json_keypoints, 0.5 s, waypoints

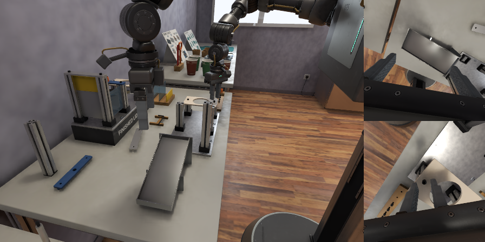R 516 -218 923, 0 0 -100, 58 81 0, 26. L 609 315 1067, 0 0 -100, 30 -95 0, 110. Base. Camera 385 748 1301, 26 -84 -47, -95 -30 1
{"right": {"points": [515.8, -218.1, 1043.0, 502.8, -236.7, 922.9, 529.4, -199.4, 923.0]}, "left": {"points": [609.3, 315.3, 1187.3, 628.4, 253.4, 1067.2, 589.0, 377.3, 1067.4]}, "base": [0.0, 0.0, 0.000]}

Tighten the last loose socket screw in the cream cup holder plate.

{"right": {"points": [515.4, -217.9, 1027.8, 510.8, -226.6, 907.8, 520.4, -209.0, 907.9]}, "left": {"points": [609.2, 315.4, 1187.3, 628.5, 253.5, 1067.1, 589.0, 377.4, 1067.4]}, "base": [-0.1, 0.0, 0.000]}
